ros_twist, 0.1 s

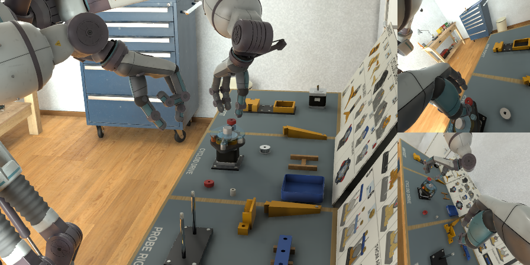R 618 -333 254, 32 -7 -95, 73 65 20, 10, tips 21 36 153, 24 79 155, 9 55 93. L 683 61 140, 0 0 -100, 74 -67 0, 42, tips 21 -27 153, 33 -89 155, 9 -89 155. Base. Camera 950 -1467 691, -21 90 -37, 98 22 -4

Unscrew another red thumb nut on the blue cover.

right_twist: {linear: {x: 0.000, y: 0.000, z: 0.000}, angular: {x: 0.00, y: 0.00, z: 0.00}}
right_gripper: {position: 0.011}
right_thumb: {thumb_x: 0.000, thumb_y: 0.000, thumb_z: 0.000}
right_index: {index_x: 0.000, index_y: 0.000, index_z: 0.000}
right_middle: {middle_x: 0.000, middle_y: 0.000, middle_z: 0.000}
left_twist: {linear: {x: 0.004, y: -0.007, z: -0.070}, angular: {x: 0.00, y: 0.00, z: 0.00}}
left_gripper: {position: 0.042}
left_thumb: {thumb_x: 0.000, thumb_y: 0.000, thumb_z: 0.000}
left_index: {index_x: 0.000, index_y: 0.000, index_z: 0.000}
left_middle: {middle_x: 0.000, middle_y: 0.000, middle_z: 0.000}
cmd_vel: {linear: {x: 0.000, y: 0.000}, angular: {z: 0.00}}
